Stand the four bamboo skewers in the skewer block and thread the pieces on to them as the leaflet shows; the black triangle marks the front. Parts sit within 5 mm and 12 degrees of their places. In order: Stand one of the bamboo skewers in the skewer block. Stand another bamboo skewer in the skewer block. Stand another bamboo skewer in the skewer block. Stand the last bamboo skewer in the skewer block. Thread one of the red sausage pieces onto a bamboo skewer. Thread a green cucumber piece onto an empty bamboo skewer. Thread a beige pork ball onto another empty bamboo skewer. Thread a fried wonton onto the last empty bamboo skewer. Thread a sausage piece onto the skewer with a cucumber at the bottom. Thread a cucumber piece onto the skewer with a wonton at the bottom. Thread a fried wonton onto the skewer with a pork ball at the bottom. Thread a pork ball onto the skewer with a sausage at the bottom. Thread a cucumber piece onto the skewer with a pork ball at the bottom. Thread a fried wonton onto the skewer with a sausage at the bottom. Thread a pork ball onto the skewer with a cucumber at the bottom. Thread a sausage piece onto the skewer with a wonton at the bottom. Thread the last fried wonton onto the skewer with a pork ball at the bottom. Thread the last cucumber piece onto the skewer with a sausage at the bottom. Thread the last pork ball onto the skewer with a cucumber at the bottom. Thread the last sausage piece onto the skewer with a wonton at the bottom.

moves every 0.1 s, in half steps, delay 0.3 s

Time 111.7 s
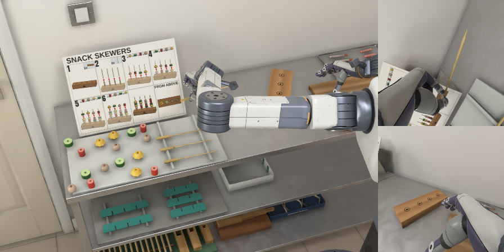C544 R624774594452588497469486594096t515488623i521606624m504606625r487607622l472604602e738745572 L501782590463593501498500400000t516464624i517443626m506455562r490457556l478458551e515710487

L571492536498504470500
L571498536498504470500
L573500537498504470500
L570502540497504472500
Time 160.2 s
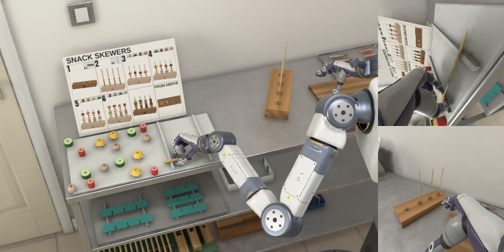C544 R624774594452588497469486594096t515488623i521606624m504606625r487607622l472604602e738746573 L485806531432570480528499404011t515472625i515434626m506457574r490460566l479461559e562778446

Lt500494500i500506500
Lt500494500i501506500
Lt500494500i501506500
Lt500494500i501506500
Lt500496498i500504498
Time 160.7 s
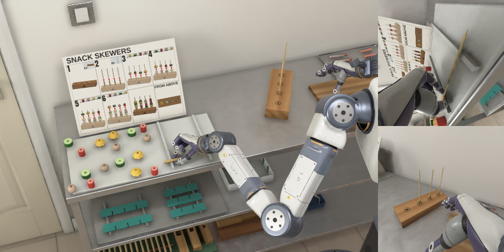C544 R624774594452588497469486594096t515488623i521606624m504606625r487607622l472604602e738746573 L485806531432570480528500404003t515466625i515439626m506457574r490460566l479461559e562778446

Lt501492497i501508497m500500498r500500498l500500499
Lt502490496i502510496m500500497r500500497l501500497
Lm500500497
Lt501490497m500500497r500500497l501499497
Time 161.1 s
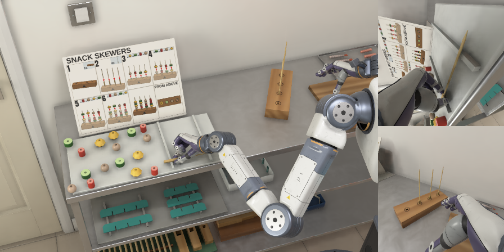C544 R624774594452588497469486594096t515488623i521606624m504606625r487607622l472604602e738746573 L485806531432570480528500404000t515464626i516442627m506457574r490460566l479461559e562778446

Lm500500497r500500497l500500498
Lm500500497l500500498
Lm500500497r500500497l500500498
L500492500
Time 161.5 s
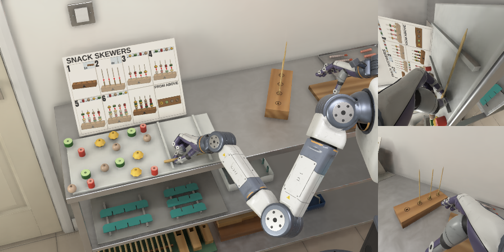C544 R624774594452588497469486594096t515488623i521606624m504606625r487607622l472604602e738746573 L485806531432570480528500404000t515463625i516442626m506456571r490460563l479461556e562778446

L500484500m500500497r500499497l500499498
L501474501
L504464504m500500497r500499498l500499498
L511454511
